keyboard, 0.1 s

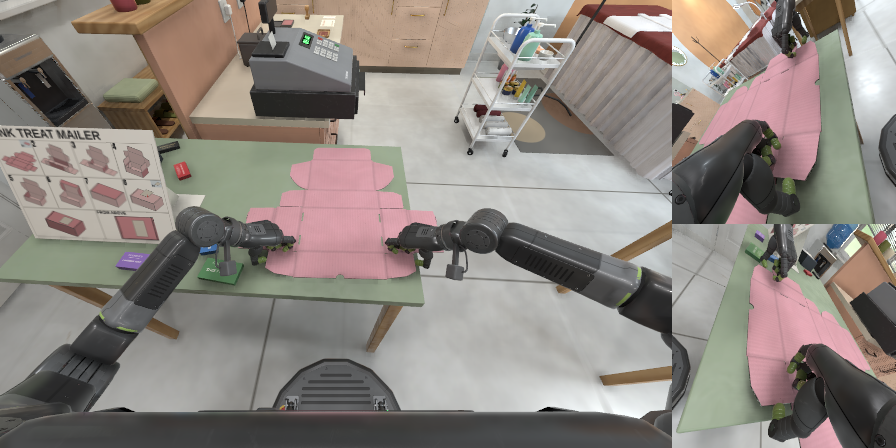R 184 588 328, -3 100 2, -86 -3 51, 30, tips 15 15 108, 16 77 108, 6 44 74, -10 40 66, -21 39 59. L -162 587 335, 3 100 2, -88 4 -48, 28, tips 16 -17 107, 16 -77 107, 6 -44 74, -10 -40 66, -21 -39 60. Base. Head 0 52. Camera 601, 0 80 60, 100 0 0

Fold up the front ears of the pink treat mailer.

R> a4 r7 s1 k1 l1 x15 L> d5 r8 s1 k1 j2 x15
